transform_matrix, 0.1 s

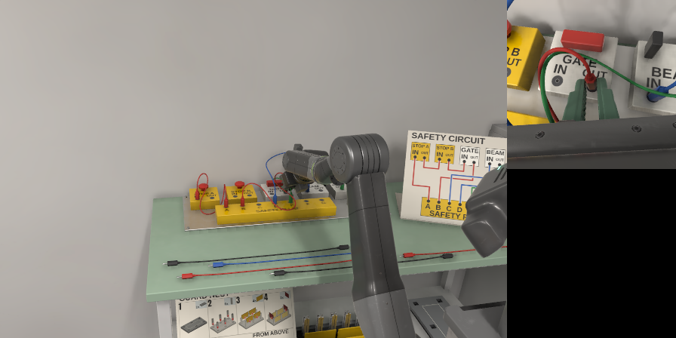R 776 41 907, 69 17 -71, 24 -97 0, 13. Base. Camera -498 411 1575, 89 -17 -41, -18 -98 2
matrix: 0.688 0.238 0.685 0.776 0.168 -0.971 0.168 0.041 0.706 -0.001 -0.709 0.907; gripper: 0.013
base: 0.000 0.000 0.000

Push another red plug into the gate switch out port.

matrix: 0.695 0.238 0.678 0.775 0.169 -0.971 0.167 0.040 0.699 -0.002 -0.715 0.893; gripper: 0.000
